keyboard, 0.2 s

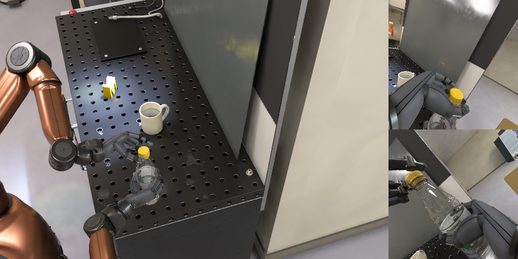R -142 1084 787, 8 -4 100, 100 -1 -8, 39, tips 12 13 103, 18 66 104, 4 64 104, -11 65 102. L -139 971 774, 91 30 -28, -29 -1 -96, 32, tips 13 -8 104, 13 -69 106, 5 -37 62, -8 -34 56. Camera 1260, 0 75 66, 100 0 0

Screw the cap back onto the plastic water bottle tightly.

R> x15 L> r1 x4 thumb 0 -5 0 index 0 4 -1
